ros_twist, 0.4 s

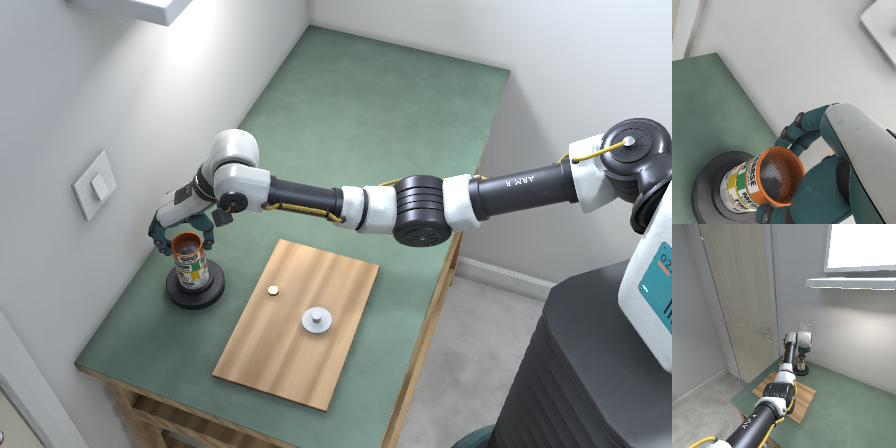R 655 -467 124, 0 0 -100, 97 -26 0, 52, tips 15 12 124, 24 80 125, 6 79 125, -9 43 56, -22 41 51. Base. Camera 661 352 1103, -21 -61 -76, -95 32 1

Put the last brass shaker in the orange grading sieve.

twist: {linear: {x: 0.000, y: 0.000, z: 0.000}, angular: {x: 0.00, y: 0.00, z: 0.00}}
gripper: {position: 0.075}
thumb: {thumb_x: 0.000, thumb_y: -0.022, thumb_z: 0.000}
index: {index_x: 0.000, index_y: 0.026, index_z: 0.000}
middle: {middle_x: 0.000, middle_y: 0.029, middle_z: 0.001}
ring: {ring_x: -0.002, ring_y: -0.006, ring_z: 0.015}
little: {little_x: 0.000, little_y: -0.003, little_z: 0.011}
cmd_vel: {linear: {x: 0.000, y: 0.000}, angular: {z: 0.000}}
